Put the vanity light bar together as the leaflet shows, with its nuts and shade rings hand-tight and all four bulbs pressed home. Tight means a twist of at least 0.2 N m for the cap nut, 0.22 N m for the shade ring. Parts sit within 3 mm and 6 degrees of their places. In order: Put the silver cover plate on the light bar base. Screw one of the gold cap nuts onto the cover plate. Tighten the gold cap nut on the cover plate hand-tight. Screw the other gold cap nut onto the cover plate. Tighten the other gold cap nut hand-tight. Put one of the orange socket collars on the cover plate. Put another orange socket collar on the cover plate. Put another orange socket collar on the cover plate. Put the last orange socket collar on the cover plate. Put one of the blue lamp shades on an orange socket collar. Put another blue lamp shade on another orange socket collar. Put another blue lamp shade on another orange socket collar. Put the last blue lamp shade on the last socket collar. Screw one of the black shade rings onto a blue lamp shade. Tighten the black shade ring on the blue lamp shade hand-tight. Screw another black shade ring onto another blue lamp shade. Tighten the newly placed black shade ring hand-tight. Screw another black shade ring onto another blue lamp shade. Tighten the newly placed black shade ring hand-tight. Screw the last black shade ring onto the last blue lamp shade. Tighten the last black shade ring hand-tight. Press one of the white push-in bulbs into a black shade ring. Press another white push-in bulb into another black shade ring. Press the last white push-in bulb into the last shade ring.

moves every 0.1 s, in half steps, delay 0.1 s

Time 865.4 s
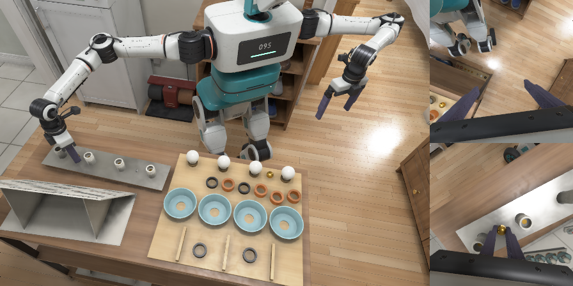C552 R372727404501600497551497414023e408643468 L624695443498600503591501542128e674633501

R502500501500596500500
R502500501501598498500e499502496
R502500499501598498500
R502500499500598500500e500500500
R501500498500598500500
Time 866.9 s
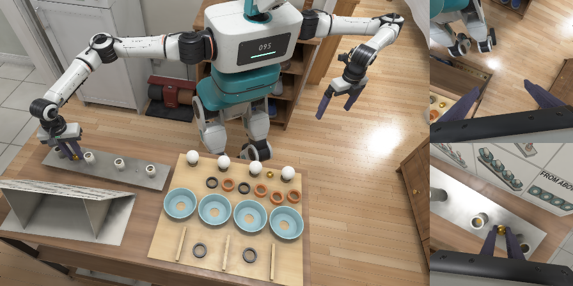C552 R376727404498600501401498484023e408644468 L624695443498600503591501542128e674634501

hold
R500500500500500500500
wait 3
R499500496500506500515
R498500493498514499511
hold
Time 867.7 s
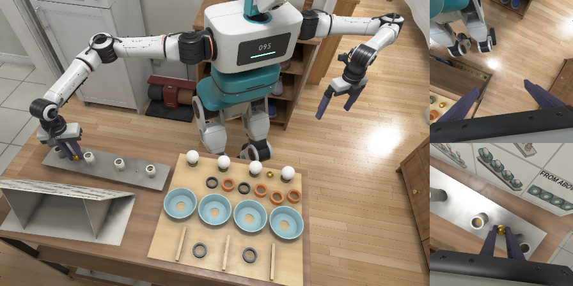C552 R376727404498600502401498486023e408644468 L624695443498600503591501542128e674634501

hold
hold
hold
hold
R500476500
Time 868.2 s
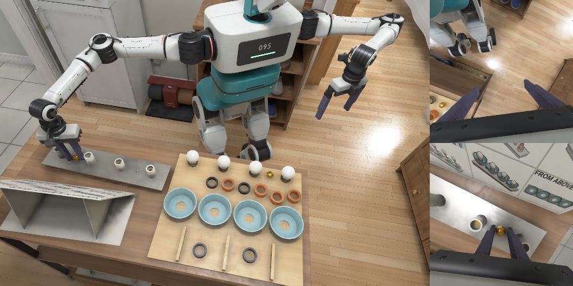C552 R375727403498600501401498490034e408644468 L624695443498600503591501542128e674634501

R502448501
R512424501499498502500e500486516
R525414498499494502500e500488516
R549432496500486500500e499492512
R571460496502482499500e502496517
